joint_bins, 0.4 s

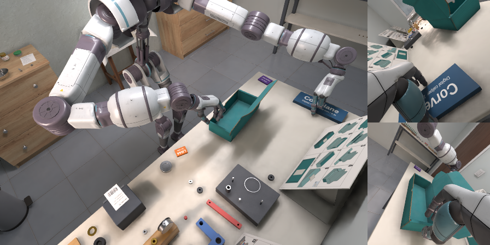R joints 72 68 -67 125 76 -44 -17, 564 -175 130, 17 5 -98, 37 92 11, 25, tips 21 36 153, 30 81 155, 6 81 155. L joints 83 19 -32 25 75 -84 -107, 914 287 21, 17 -2 -98, 9 100 0, 67, tips 22 1 153, 22 -118 155, 8 -54 93. Torso joints 511. Base. Camera 946 -709 907, -47 44 -77, 76 64 -10

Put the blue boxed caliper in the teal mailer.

128 128 128 128 128 128 128 53 128 128 128 128 128 128 128 128 128 128 128 128 129 128 128 128 106 128 118 128 128 138 128 128 128 128 128 128 128 128
